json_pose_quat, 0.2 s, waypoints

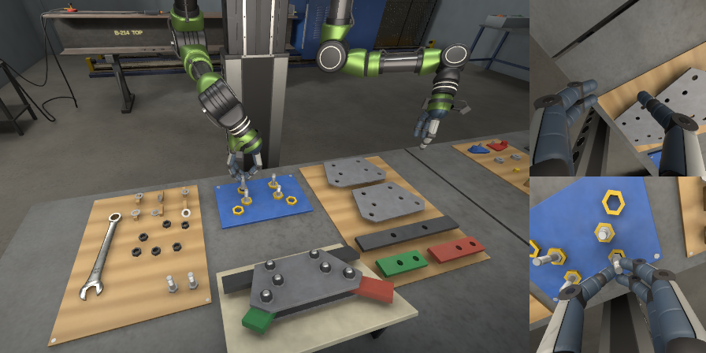R 321 -143 67, 1 -7 -100, -33 -94 6, 0, tips 0 -10 145, 12 11 147, -12 4 145. L 354 450 132, 0 0 -100, 82 -57 0, 55, tips 0 37 146, 12 -36 146, -12 -36 146. Base. Camera 890 -260 537, -74 24 -63, 28 96 4
{"right": {"position": [0.321, -0.143, 0.067], "rotation": [0.033, 0.986, -0.166, 0.009], "gripper": 0.000, "thumb": [0.000, -0.010, 0.145], "index": [0.012, 0.011, 0.147], "middle": [-0.012, 0.004, 0.145]}, "left": {"position": [0.354, 0.450, 0.132], "rotation": [0.001, -0.887, -0.461, 0.002], "gripper": 0.055, "thumb": [0.000, 0.037, 0.146], "index": [0.012, -0.036, 0.146], "middle": [-0.012, -0.036, 0.146]}, "base": [0.000, 0.000, 0.000]}

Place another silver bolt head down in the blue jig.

{"right": {"position": [0.320, -0.142, 0.065], "rotation": [0.037, 0.983, -0.179, 0.013], "thumb": [0.000, -0.007, 0.144], "index": [0.012, 0.004, 0.145], "middle": [-0.012, 0.003, 0.145]}, "left": {"thumb": [0.000, 0.036, 0.146]}}
